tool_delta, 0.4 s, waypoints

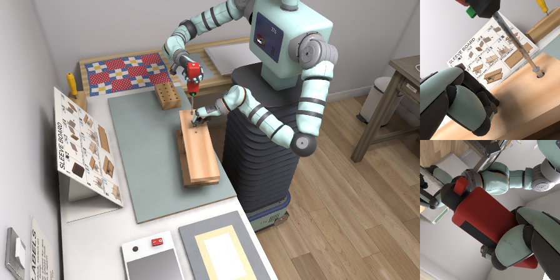R -36 686 991, -11 9 -99, 99 -6 -11, 6, tips 10 33 100, 16 54 101, 4 49 101. L -12 861 949, -38 92 -3, 87 37 33, 0, tips 18 -37 68, 14 -43 105, 5 -37 62. Base. Camera 1867, 3 70 71, 100 -5 0

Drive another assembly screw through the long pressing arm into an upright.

R510496502503499500494t507528483i501481494m500500500 L498503512498500500500t500500500i500500499m500500500 B500500500
